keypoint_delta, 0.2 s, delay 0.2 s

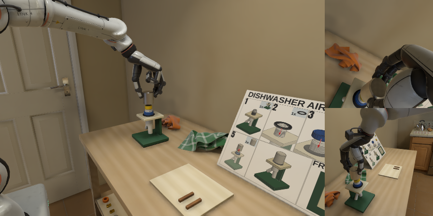R -68 192 877, 0 100 0, 92 0 40, 41, tips 21 35 176, 34 98 178, 8 97 178, -14 60 79, -31 59 72. Camera 418, -1 29 96, 100 2 0

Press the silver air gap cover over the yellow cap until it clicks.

R498509498513500505486500494t502533490i497482495m500484494r500500500l501500500
